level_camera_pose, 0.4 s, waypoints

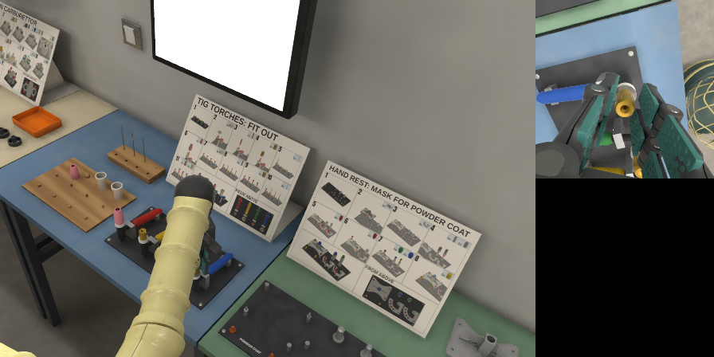R -88 907 727, 0 100 0, -91 0 -42, 25. Base. Camera 1026, 6 64 76, 100 -10 0
R478727432500600500409500458025 B500500500

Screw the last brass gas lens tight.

R478726432500600500413500452025
